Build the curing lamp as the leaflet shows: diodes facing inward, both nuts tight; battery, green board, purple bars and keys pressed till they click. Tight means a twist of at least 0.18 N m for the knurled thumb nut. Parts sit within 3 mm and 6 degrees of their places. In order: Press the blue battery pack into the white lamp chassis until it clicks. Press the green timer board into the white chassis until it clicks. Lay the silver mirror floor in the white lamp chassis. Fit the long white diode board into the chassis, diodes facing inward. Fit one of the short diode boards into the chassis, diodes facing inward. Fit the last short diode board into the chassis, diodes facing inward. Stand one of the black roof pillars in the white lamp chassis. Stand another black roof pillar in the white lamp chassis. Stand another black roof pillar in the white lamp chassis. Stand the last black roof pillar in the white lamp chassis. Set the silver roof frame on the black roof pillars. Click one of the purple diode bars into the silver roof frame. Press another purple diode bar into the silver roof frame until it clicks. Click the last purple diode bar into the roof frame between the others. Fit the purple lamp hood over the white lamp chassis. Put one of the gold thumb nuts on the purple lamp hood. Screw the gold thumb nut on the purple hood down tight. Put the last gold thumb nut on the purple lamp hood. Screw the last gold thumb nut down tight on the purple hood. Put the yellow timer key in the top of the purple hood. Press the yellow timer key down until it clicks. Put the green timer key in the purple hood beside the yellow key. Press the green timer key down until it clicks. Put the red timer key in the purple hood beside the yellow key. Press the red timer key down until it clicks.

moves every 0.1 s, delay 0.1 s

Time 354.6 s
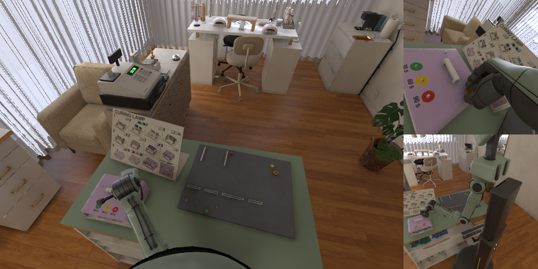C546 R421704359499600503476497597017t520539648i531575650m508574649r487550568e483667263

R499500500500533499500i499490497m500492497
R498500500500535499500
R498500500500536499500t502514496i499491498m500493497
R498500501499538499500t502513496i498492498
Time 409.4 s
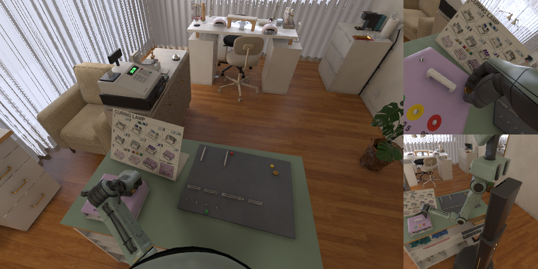C546 R420704359501600504517496598016t521539648i531575650m507574649r486552568e476665266

R499500500500512500500
R499500500500510500500
R500500500500506500500
hold
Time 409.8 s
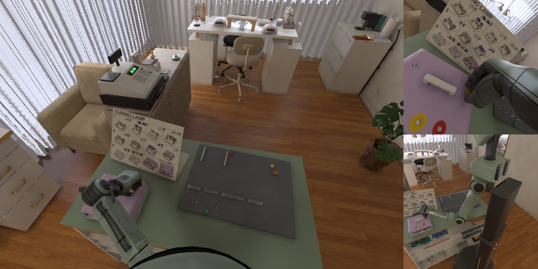C546 R420704359501600503532497595016t519539648i531574650m507574650r486552568e473664268

Rt507516495i498491497
hold
hold
R500501500500498500500t503508498i499496499m500497499
R500501500500495500500t500501500i500499500m500499500
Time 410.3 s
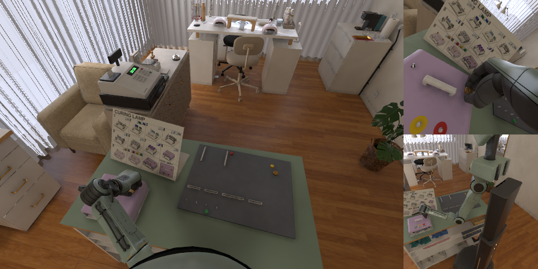C546 R420704359501600503531497595017t519539648i531574650m507575650r486552568e474664267

R501500500500488500500t500499500i500501500m500501500
R501501500500480500500
R501501500500473500500t501499500i500501500m500501500
R501500500500470500500i500501500m500502500
